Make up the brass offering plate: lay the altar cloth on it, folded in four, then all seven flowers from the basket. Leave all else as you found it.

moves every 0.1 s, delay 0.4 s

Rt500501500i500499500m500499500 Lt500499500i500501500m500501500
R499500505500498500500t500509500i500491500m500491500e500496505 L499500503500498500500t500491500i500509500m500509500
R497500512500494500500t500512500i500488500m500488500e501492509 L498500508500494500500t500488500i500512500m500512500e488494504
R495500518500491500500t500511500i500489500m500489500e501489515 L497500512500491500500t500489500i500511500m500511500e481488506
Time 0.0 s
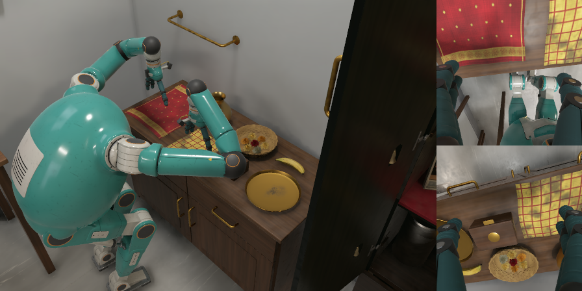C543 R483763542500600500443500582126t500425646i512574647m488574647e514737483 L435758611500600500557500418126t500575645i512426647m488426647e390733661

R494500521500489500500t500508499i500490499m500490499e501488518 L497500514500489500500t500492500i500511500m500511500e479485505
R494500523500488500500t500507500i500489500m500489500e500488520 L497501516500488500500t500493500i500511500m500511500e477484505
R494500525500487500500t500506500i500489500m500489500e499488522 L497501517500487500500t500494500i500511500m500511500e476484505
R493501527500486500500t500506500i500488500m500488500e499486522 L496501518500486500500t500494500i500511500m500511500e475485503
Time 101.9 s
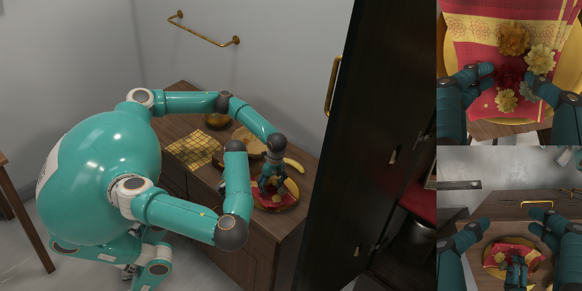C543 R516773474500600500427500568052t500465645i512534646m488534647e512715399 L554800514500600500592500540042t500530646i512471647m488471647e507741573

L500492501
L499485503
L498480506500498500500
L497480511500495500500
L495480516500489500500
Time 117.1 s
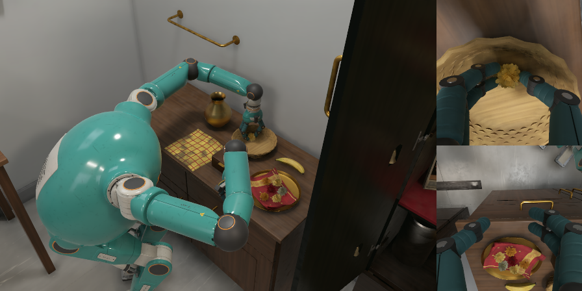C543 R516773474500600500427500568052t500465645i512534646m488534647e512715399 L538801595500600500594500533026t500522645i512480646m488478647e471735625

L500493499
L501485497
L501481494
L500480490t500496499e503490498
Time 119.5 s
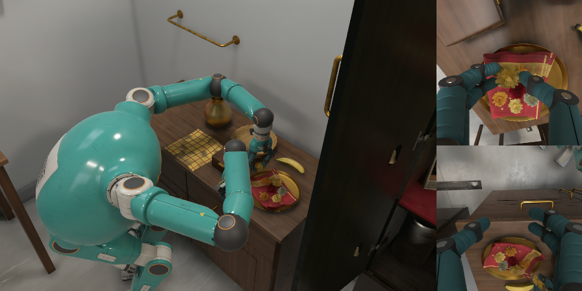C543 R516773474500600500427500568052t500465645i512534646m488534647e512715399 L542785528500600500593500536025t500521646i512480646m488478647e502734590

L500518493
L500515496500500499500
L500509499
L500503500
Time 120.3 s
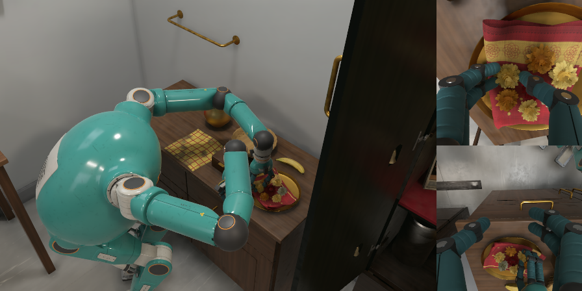C543 R516773474500600500427500568052t500465645i512534646m488534647e512715399 L543799516500600500593500537025t500521646i512480646m488478647e505741581

Lt500504500i500495501m500497500
Lt500508500i500492501m500494500
Lt500508500m500494500
Li500495500
Lm500498500
hold
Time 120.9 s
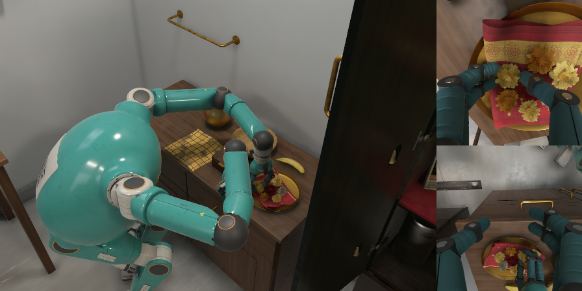C543 R516773474500600500427500568052t500465645i512534646m488534647e512715399 L542799516500600499593500537029t500523646i512478646m488476647e505742581

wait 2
L500494500
L500488501
L500483501
L499482501
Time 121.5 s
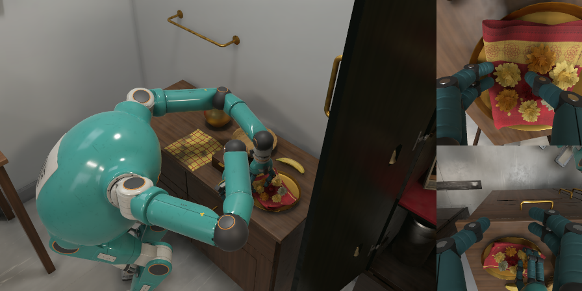C543 R516773474500600500427500568052t500465645i512534646m488534647e512715399 L542799516500600499593500537042t500530646i512472647m488472647e505742581

L499482501
L499482501
L500484501
L500486500
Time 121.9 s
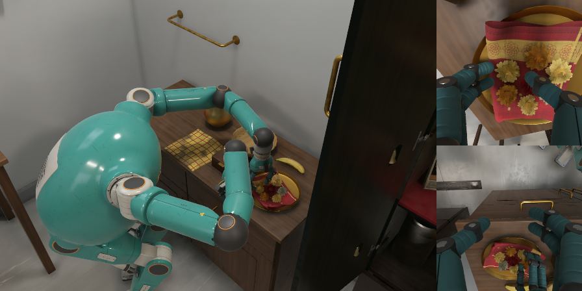C543 R516773474500600500427500568052t500465645i512534646m488534647e512715399 L542795516500600499593500537042t500530646i512471647m488472647e505739581

L500491500
hold
hold
Rt500496500i500504500m500504500 L498497502t500504500i500496500m500496500
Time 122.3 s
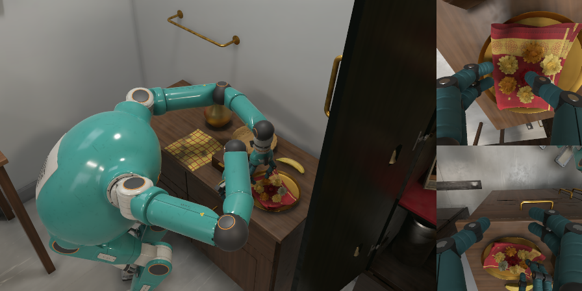C543 R516773474500600500427500568052t500465645i512534646m488534647e512715399 L542787517500600499593500537042t500530646i512471647m488472647e505736582

Rt500487500i500513500m500513500 L496493503t500512500i500488500m500488500
Rt500479500i500521500m500520500 L495490505t500520500i500480500m500480500
Rt500477500i500526500m500525500 L494489505t500525500i500474500m500474500
Rt500473500i500527500m500525500 L494488506500501501500t500527500i500473500m500473500
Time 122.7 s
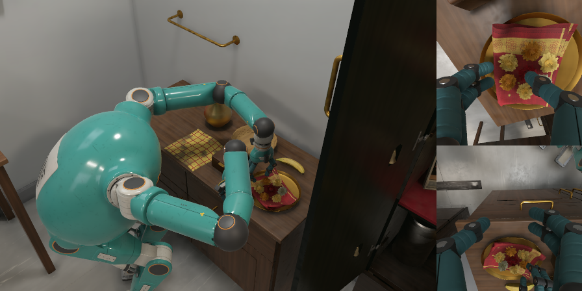C543 R516773474500600500427500568052t500465645i512534646m488534647e512715399 L542785517500600499593500537042t500530646i512471647m488471647e505734582

Rt500481501i500520500m500521500 L493487506t500527499i500473499m500476500e498490507
Rt500488500i500512499m500513499 L492487507500501500500t500519499m500485500
Rt500493499 L491487507t500509499i500490499m500489499
Rt500497499 L491487508t500503500
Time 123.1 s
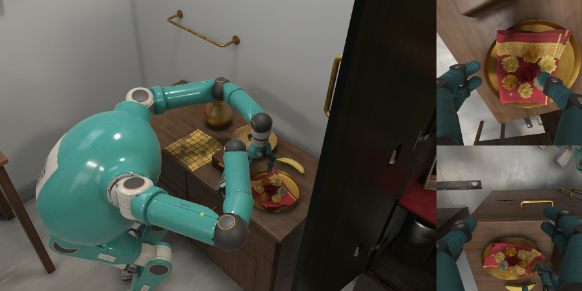C543 R516773474500600500427500568097t500443646i512557647m488557647e512715399 L540781519500600499593500537087t500553646i512449647m488449647e504733584

Ri500501500 L489488508500501500500
L489489510
L488491510501501501500
L488492510500501501500t500499500
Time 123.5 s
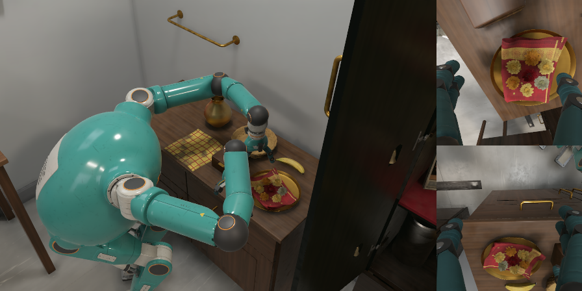C543 R516773474500600500427500568126t500425646i512573646m488573647e512716399 L536775522500600499593500536126t500575645i512426646m488428647e503729588

L488494510500501500500
L487495512500501500500
L486495512
L485495511500501500500
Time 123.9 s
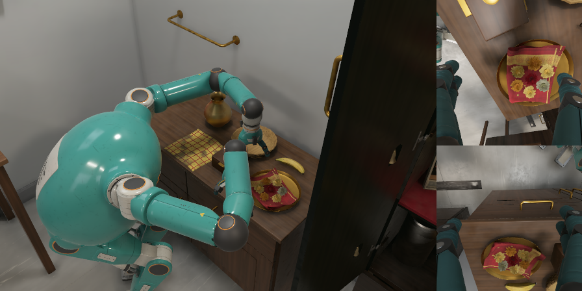C543 R516773474500600500427500568126t500425645i512574646m488574647e512716399 L531770526500600500594500534126t500576646i512426646m488426646e501727592

L485495511500502500500
L485495512
L485496512500501501500
L484497512500501501500
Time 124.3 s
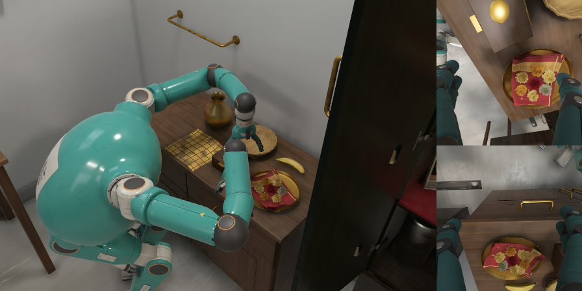C543 R516773474500600500427500568126t500424645i512574646m488574647e512716399 L525768530500600499594500533126t500575646i512426646m488426646e498725598

L485497512
L485497512500501500500
L485497511
L485497511501501501500
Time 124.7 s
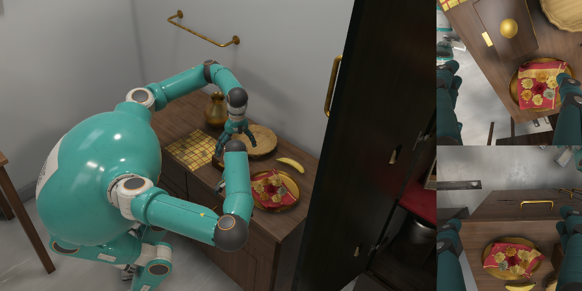C543 R516773474500600500427500568126t500424645i512574646m488574647e512716399 L518766535500600499595500531126t500575646i512426646m488426646e494724604

L485498511501501501500
L486499511500501500500
L487499510
L487499509500501501500
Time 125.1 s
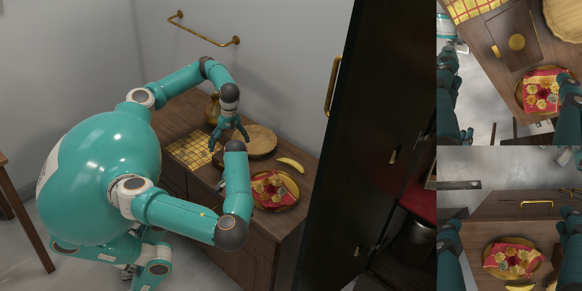C543 R516773474500600500427500568126t500424645i512574646m488574647e512716399 L511765540501600499595500530126t500575646i512426646m488426646e489723609

L488499508
L490500508500501500500
L491500507
L495500504
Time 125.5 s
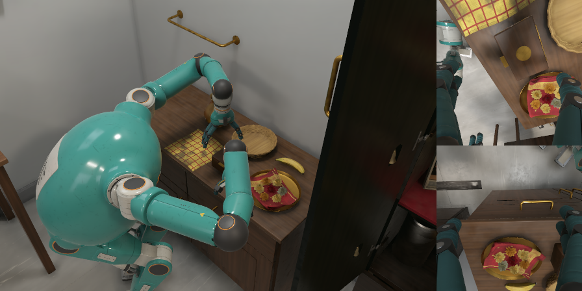C543 R516773474500600500427500568126t500424645i512574646m488574647e512716399 L505764545500600500596500529126t500575646i512426646m488426646e484722614

L498500501
hold
hold
hold
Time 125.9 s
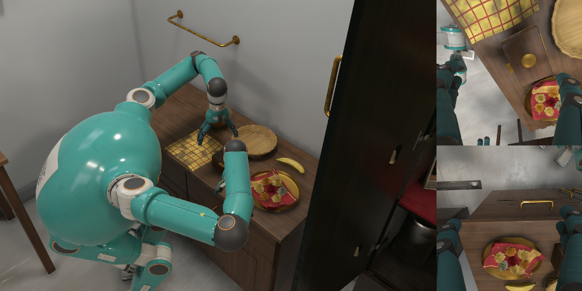C543 R516773474500600500427500568126t500424645i512574646m488574647e512716399 L501764548500600500596500528126t500575646i512426646m488426646e480722618

hold
hold
hold
hold
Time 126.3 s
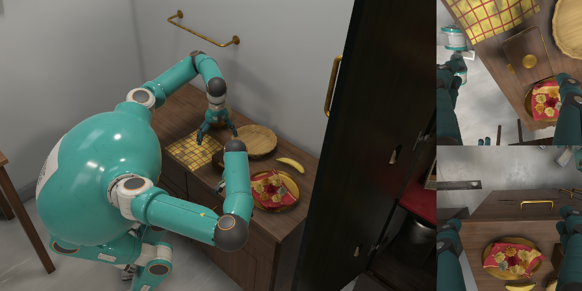C543 R516773474500600500427500568126t500424645i512574646m488574647e512716399 L501764548500600500596500528126t500575646i512426646m488426646e480722618

hold
hold
hold
hold
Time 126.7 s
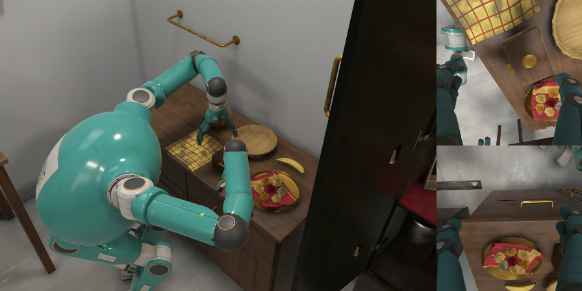C543 R516773474500600500427500568126t500424645i512574646m488574647e512716399 L501764548500600500596500528126t500575646i512426646m488426646e480722618

done
